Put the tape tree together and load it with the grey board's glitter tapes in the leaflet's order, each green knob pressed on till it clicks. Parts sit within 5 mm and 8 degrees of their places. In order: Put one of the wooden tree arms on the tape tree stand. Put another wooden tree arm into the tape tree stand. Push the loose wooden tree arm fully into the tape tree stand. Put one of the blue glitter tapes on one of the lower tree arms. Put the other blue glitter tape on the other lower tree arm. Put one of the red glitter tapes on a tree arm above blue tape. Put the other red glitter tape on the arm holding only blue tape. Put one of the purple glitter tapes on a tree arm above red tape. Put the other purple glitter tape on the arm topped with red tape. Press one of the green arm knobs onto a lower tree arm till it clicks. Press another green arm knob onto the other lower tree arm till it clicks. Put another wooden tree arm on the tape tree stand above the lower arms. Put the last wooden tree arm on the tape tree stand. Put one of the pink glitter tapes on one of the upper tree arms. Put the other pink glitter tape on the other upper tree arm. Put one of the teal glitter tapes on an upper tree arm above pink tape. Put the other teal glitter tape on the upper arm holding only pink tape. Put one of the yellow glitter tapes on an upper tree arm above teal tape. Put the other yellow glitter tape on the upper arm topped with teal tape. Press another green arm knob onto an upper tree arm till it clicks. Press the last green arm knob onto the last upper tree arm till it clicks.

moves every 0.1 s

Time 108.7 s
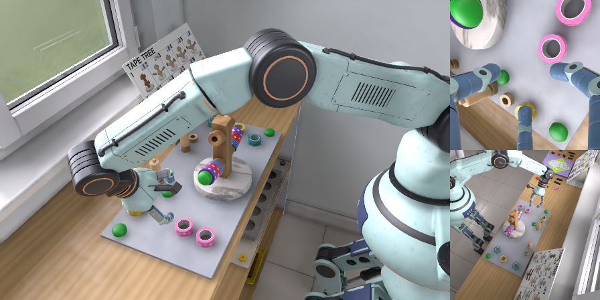C540 R459648385529585544443552437063t500461646i534520647m466520647e518560375

R470510497487507512500
R469511498487507512500
R467511499486507512500
R467513501486507511500
R468513501487507511500
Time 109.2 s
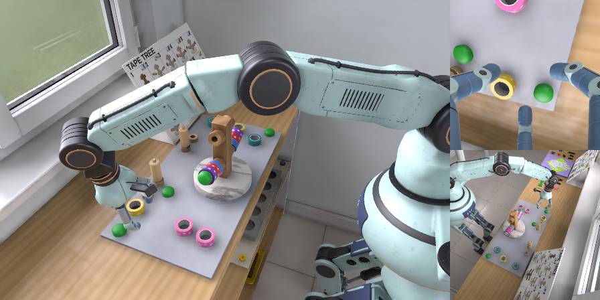C540 R442654383514597518426523437063t500461646i534520647m466520647e515568382

R470513502488507511500
R476511502490506509500
R485507502492504507500
R492504502495503505500
hold
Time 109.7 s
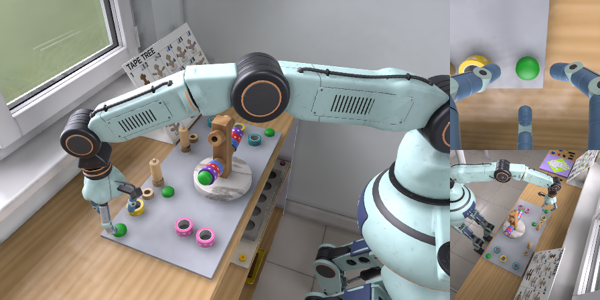C540 R430659383501600501418501442063t500461646i534520647m466520647e513574387

R499500500499500501500
hold
hold
R500508499t500503499i496497499m504498499
R500515498t500513497i483490495m516490495
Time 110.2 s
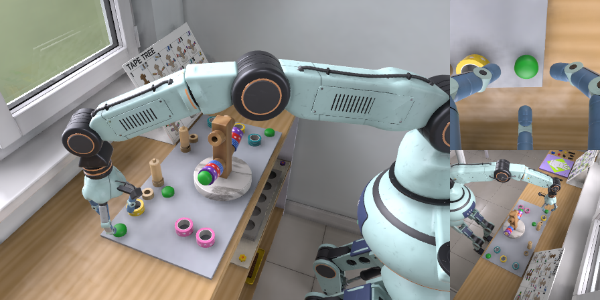C540 R430660383500600500418500443061t500462646i534519647m467519646e513575388

R500520498t500504500i494496499m506496499
R500522499t500514496i482490493m517490494
R500520500t500495502i507504503m493504503
R500516500
R499509500i511507504
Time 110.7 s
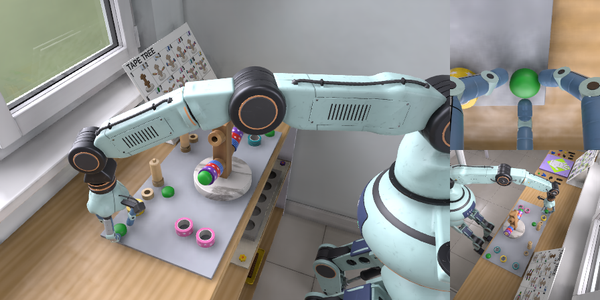C540 R430670383500600500418500442045t500468646i526515646m474515646e512582387

Ri505503501m495503501
Ri504503501m496502501
Rm496502501
Rt500506500i496499501m503498501
Rt500512500i491495501m509495501
R501502500t500512500i490495501
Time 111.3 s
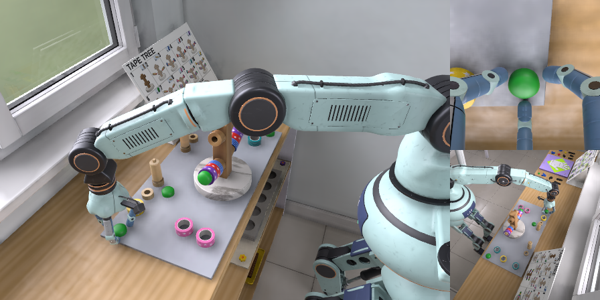C540 R430670382500600500418500442041t500473647i525514647m475514647e512583387

R501497500t500511500i489494500m511494500
R501490501t500513495i483490492m516491492
R503480505496502500500t500524487i470483480m530483480
R506473511491504501500t500529483i464480472m535480473
R510469521487505502500t500526485i467482476m532482477
